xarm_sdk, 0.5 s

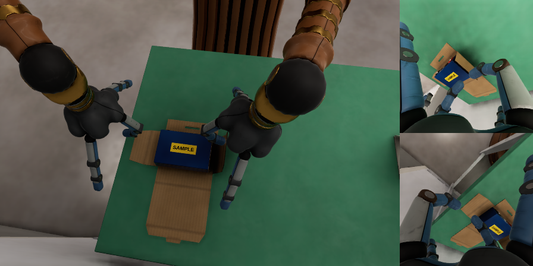R 612 -267 76, -1 8 -100, -1 100 8, 39, tips 0 -30 163, 146 0 158, 0 29 163, -146 0 158. L 613 31 109, 0 -27 -96, -1 96 -27, 24, tips 0 22 163, 144 0 159, 0 -22 163, -146 0 157. Base. Camera 832 14 708, -37 -9 -93, -16 99 -3
right.set_servo_cartesian([612.4, -266.8, 75.7, 175.6, -0.3, -179.6])
right.set_gripper_position(171)
right.move_thumb(0.0, -29.6, 162.7)
right.move_index(145.8, 0.1, 157.5)
right.move_middle(0.2, 29.4, 163.0)
right.move_ring(-145.6, 0.1, 157.7)
left.set_servo_cartesian([612.7, 30.6, 109.2, -164.1, -0.1, -179.3])
left.set_gripper_position(105)
left.move_thumb(0.0, 22.0, 162.9)
left.move_index(144.1, 0.2, 159.4)
left.move_middle(0.0, -21.9, 162.6)
left.move_ring(-146.0, 0.4, 157.2)
base.move(0.0, 0.0, 0.0)

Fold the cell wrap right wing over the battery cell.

right.set_servo_cartesian([616.2, -258.1, 52.1, 174.9, -0.1, -179.5])
right.set_gripper_position(170)
right.move_thumb(0.0, -30.0, 163.4)
right.move_index(145.8, 0.1, 157.7)
right.move_middle(0.2, 29.7, 163.1)
right.move_ring(-145.8, 0.1, 157.7)
left.set_servo_cartesian([612.6, 30.5, 109.2, -164.1, -0.1, -179.3])
left.set_gripper_position(106)
left.move_thumb(0.0, 22.6, 162.7)
left.move_index(146.5, 0.2, 157.0)
left.move_middle(0.0, -22.1, 162.5)
left.move_ring(-146.1, 0.4, 157.1)
base.move(0.0, -0.1, 0.0)
